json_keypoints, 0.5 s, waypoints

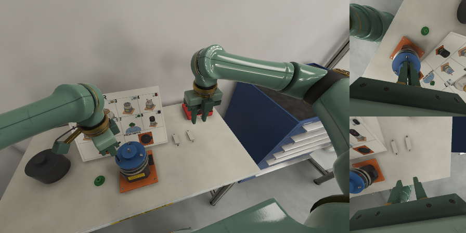R 416 -214 263, 0 0 -100, -3 -100 0, 30. L 399 98 230, 0 -1 -100, 93 38 0, 4. Base. Camera 120 -25 628, 66 -21 -72, -31 -95 0
{"right": {"points": [416.7, -213.4, 382.9, 417.0, -189.0, 262.9, 415.5, -238.5, 263.0]}, "left": {"points": [398.9, 98.9, 350.5, 410.3, 102.5, 230.5, 387.7, 93.3, 230.5]}, "base": [0.0, 0.0, 0.000]}

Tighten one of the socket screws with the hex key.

{"right": {"points": [416.8, -213.5, 382.8, 417.1, -189.1, 262.7, 415.6, -238.6, 262.9]}, "left": {"points": [399.5, 99.3, 356.4, 409.4, 95.9, 236.4, 389.8, 99.7, 236.4]}}
